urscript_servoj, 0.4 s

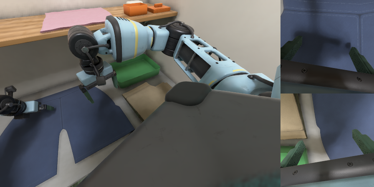R joints 118 36 -84 107 -87 96 -109, 477 -145 982, 0 0 -100, 0 100 0, 110. L joints 117 11 -122 49 -79 41 9, 747 136 842, 45 -13 -88, -48 -87 -12, 110. Torso joints 410. Base. Head -45 50. Camera 166 -55 1311, 45 -46 -77, -71 -71 0
servoj([2.0634, 0.6288, -1.4668, 1.8622, -1.5098, 1.6818, -1.9031]) # right
rq_move(0) # right
servoj([2.0474, 0.1997, -2.1226, 0.8480, -1.3811, 0.7215, 0.1520]) # left
rq_move(0) # left
set_torso([0.410])
set_base([0.000, 0.000, 0.0000])
set_head([-0.7871, 0.8720])

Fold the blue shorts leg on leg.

servoj([2.0454, 0.1355, -2.1907, 0.7466, -1.3782, 0.6121, 0.4161]) # left
set_head([-0.7859, 0.8720])
